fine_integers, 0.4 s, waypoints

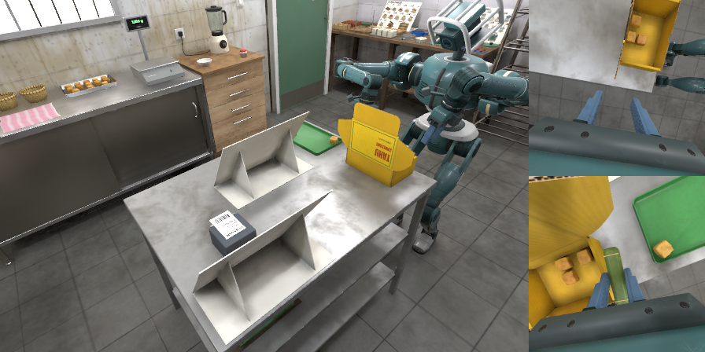R 485 -147 958, 23 -5 -97, -18 -98 0, 26. L 585 211 1097, 2 -24 -97, -100 4 -3, 50. Base. Camera 1543 588 1634, -46 -65 -60, -79 61 -6
48521,-14728,95754,30797,-2831,3735,2632,58487,21055,109700,20545,-21512,2812,4987,0,0,0

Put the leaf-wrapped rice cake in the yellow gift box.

49621,-315,95544,31033,-1284,3920,2572,58486,21063,109694,20543,-21512,2818,4987,-6,11,1
